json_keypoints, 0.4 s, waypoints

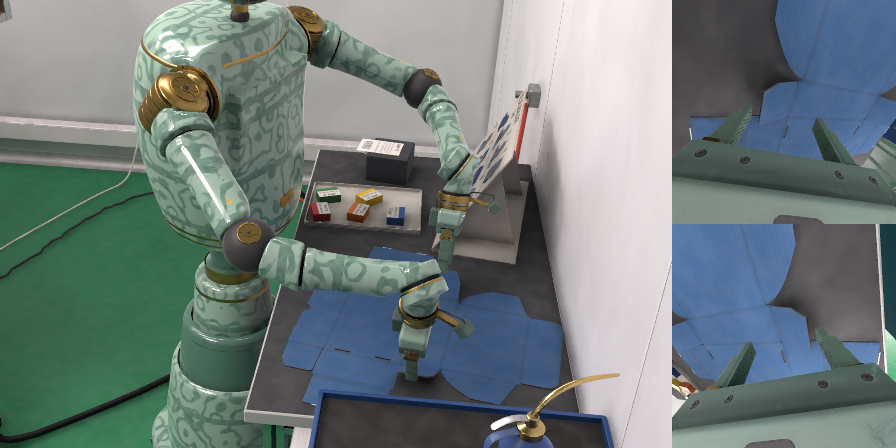R 547 -239 915, -7 31 -95, 16 -94 -32, 85. L 492 68 917, 6 -32 -94, 17 -93 33, 85. Base. Camera 920 -1424 1912, -36 78 -51, 90 43 3
{"right": {"points": [554.9, -276.0, 1029.2, 538.8, -189.5, 932.1, 555.2, -287.7, 898.7]}, "left": {"points": [484.9, 107.0, 1030.2, 500.7, 19.3, 934.3, 483.0, 116.8, 899.6]}, "base": [0.0, 0.0, 0.000]}

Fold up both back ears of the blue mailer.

{"right": {"points": [551.6, -259.3, 1012.7, 536.2, -177.0, 914.5, 551.1, -265.6, 883.8]}, "left": {"points": [487.9, 90.0, 1013.9, 503.1, 6.2, 916.9, 487.0, 94.2, 884.9]}, "base": [0.0, -0.1, -0.001]}
